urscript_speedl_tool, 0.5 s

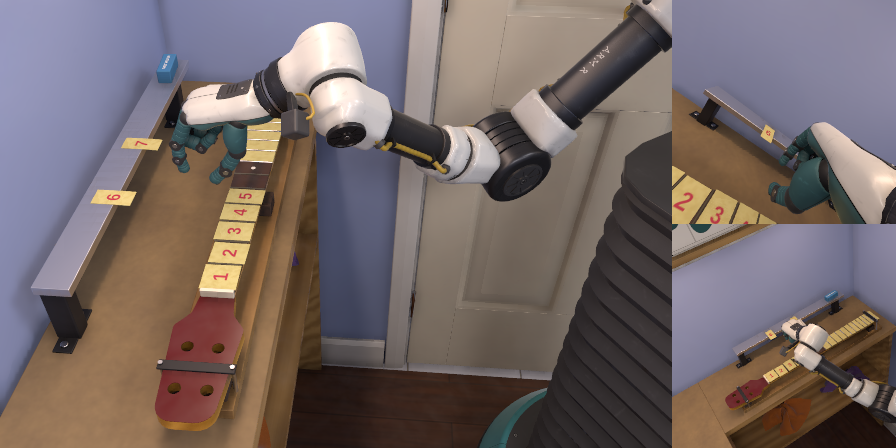R -175 506 681, -35 94 3, -93 -35 8, 15, tips 15 24 124, 15 64 125, 7 44 74, -10 41 66, -21 39 60. Base. Camera 617, 0 66 75, 100 0 0

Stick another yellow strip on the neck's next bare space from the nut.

speedl(in_tool([0.041, 0.059, 0.021, -0.72, 0.00, 0.00]), a=5)
rq_move(255)
set_thumb([-0.001, 0.008, 0.001])
set_index([-0.001, 0.000, 0.001])
set_middle([-0.001, -0.002, 0.000])
set_ring([-0.002, -0.001, -0.001])
set_little([-0.001, 0.000, 0.000])
set_base([0.000, 0.000, 0.000])
